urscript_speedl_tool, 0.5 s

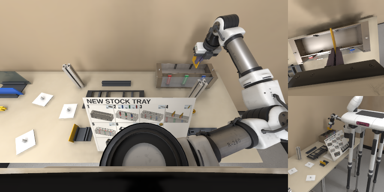R 306 424 506, 0 97 26, 100 0 -1, 3. Base. Head 0 57. Camera 612, 0 84 54, 100 0 0

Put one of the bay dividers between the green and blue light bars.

speedl(in_tool([-0.002, 0.025, 0.058, 0.01, -0.01, 0.02]), a=5)
rq_move(254)
set_base([0.000, 0.000, 0.000])
set_head([0.00, 0.00])
